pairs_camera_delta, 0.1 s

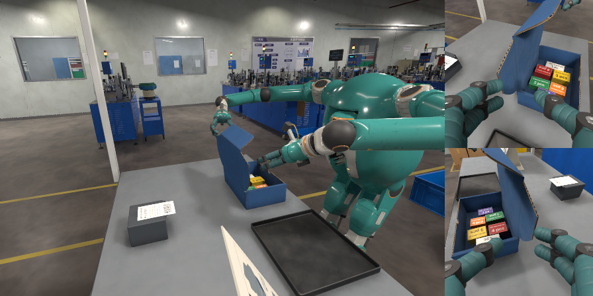R 1 -71 1109, 2 76 -65, -100 0 -2, 36, tips 0 -27 145, 12 26 147, -12 26 146. L 143 42 716, -52 30 80, 78 -20 59, 36, tips 0 27 145, 12 -26 147, -12 -26 147. Base. Camera 1304, -3 -94 -33

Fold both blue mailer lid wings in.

R: position x=-7 y=+0 z=-10 rotation rx=-0.3 ry=+4.9 rz=-3.3 grip=-1 thumb thumb_x=+0 thumb_y=+0 thumb_z=+0 index index_x=+0 index_y=-1 index_z=+0 middle middle_x=+0 middle_y=+0 middle_z=+0 | L: position x=-22 y=+9 z=+0 rotation rx=+4.6 ry=+2.0 rz=-1.6 grip=-1 thumb thumb_x=+0 thumb_y=+0 thumb_z=+0 index index_x=+0 index_y=+0 index_z=+0 | base forward=+0 left=+0 turn_left=+0.0
